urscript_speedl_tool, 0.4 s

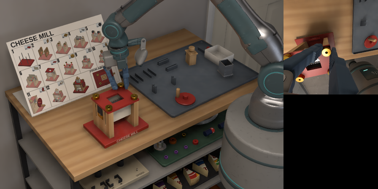R -58 1012 1446, 11 99 1, 98 -11 18, 25. Base. Camera 1165, 0 59 81, 100 -1 0

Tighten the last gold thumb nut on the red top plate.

speedl(in_tool([-0.013, -0.004, 0.000, 0.01, -0.12, 1.13]), a=5)
rq_move(255)
set_base([0.000, 0.000, 0.000])
